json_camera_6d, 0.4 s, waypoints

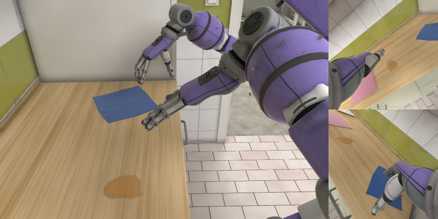R -27 -112 965, 3 86 50, -91 23 -34, 96, tips 15 -12 123, 21 106 124, 4 106 125, -13 107 122. L 69 34 579, 2 84 54, 100 -2 0, 28, tips 55 -104 75, 26 -140 101, 5 -154 102, -18 -145 97. Camera 1418, -2 -84 -54
{"right": {"position": [-0.027, -0.112, 0.965], "rotation": [0.410, 0.449, -0.794, -0.912, 0.230, -0.341], "gripper": 0.096, "thumb": [0.015, -0.012, 0.123], "index": [0.021, 0.106, 0.124], "middle": [0.004, 0.106, 0.125], "ring": [-0.013, 0.107, 0.122]}, "left": {"position": [0.069, 0.034, 0.579], "rotation": [-0.007, -0.539, 0.842, 1.000, -0.019, -0.004], "gripper": 0.028, "thumb": [0.055, -0.104, 0.075], "index": [0.026, -0.140, 0.101], "middle": [0.005, -0.154, 0.102], "ring": [-0.018, -0.145, 0.097]}}

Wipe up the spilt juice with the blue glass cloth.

{"right": {"position": [-0.038, -0.104, 0.948], "rotation": [0.458, 0.470, -0.755, -0.889, 0.261, -0.377], "gripper": 0.096, "thumb": [0.015, -0.012, 0.123], "index": [0.021, 0.106, 0.124], "middle": [0.004, 0.106, 0.125], "ring": [-0.013, 0.107, 0.122]}, "left": {"position": [0.069, 0.033, 0.579], "rotation": [-0.007, -0.540, 0.842, 1.000, -0.019, -0.004], "gripper": 0.028, "thumb": [0.055, -0.104, 0.075], "index": [0.026, -0.143, 0.097], "middle": [0.005, -0.154, 0.102], "ring": [-0.018, -0.145, 0.098]}}
